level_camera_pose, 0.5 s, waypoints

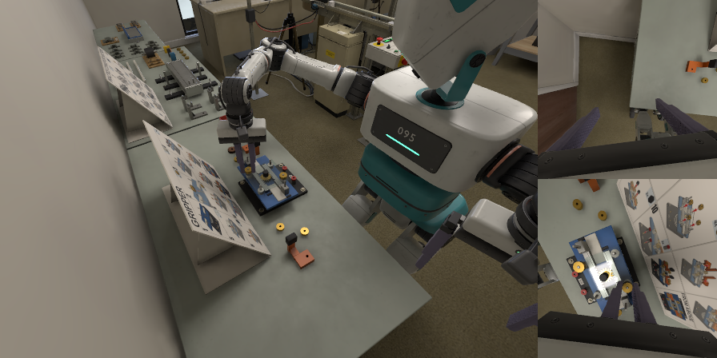R -93 555 568, 0 100 0, -100 0 -1, 22. L 302 444 153, 0 100 0, -70 0 71, 128. Base. Camera 651, -4 73 68, 100 5 0
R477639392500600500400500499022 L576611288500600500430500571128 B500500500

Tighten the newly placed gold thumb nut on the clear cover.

R477639392500600500452500588000
